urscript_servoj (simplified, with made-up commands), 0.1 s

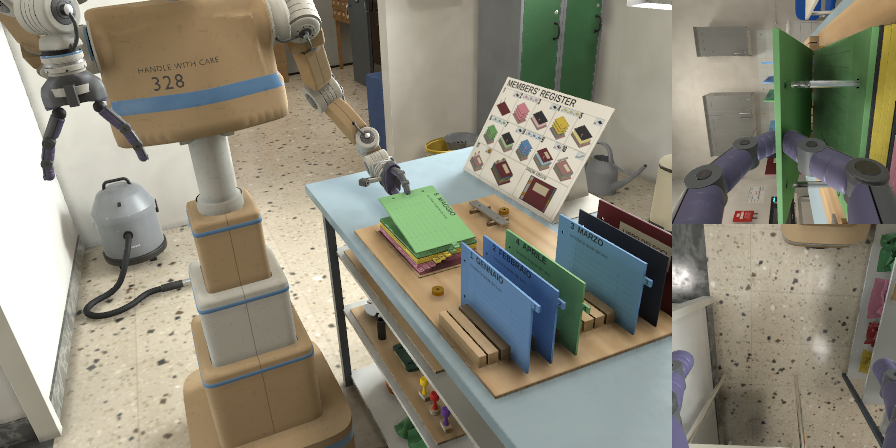R joints 126 7 -126 61 -84 46 44, 469 -216 394, 0 0 -100, 0 100 0, 126, tips 0 -74 146, 0 74 147. L joints -39 15 21 84 -18 45 14, 274 432 99, 100 -10 0, 0 -2 -100, 0, tips 0 5 144, 0 -8 147. Torso joints 652. Base. Camera 1416 -103 679, -85 26 -46, 34 94 -10
right: servoj([2.2027, 0.1230, -2.2009, 1.0566, -1.4620, 0.7952, 0.7721])
right: rq_move(0)
right: set_thumb([0.000, -0.074, 0.146])
right: set_index([0.000, 0.074, 0.147])
left: servoj([-0.6820, 0.2636, 0.3749, 1.4705, -0.3073, 0.7851, 0.2463])
left: rq_move(255)
left: set_thumb([0.000, 0.005, 0.144])
left: set_index([0.000, -0.008, 0.147])
set_torso([0.652])
set_base([0.000, 0.000, 0.0000])

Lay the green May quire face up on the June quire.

left: servoj([-0.6683, 0.2673, 0.3675, 1.4391, -0.3089, 0.8045, 0.2455])
left: set_thumb([0.000, -0.018, 0.130])
left: set_index([0.000, 0.036, 0.109])
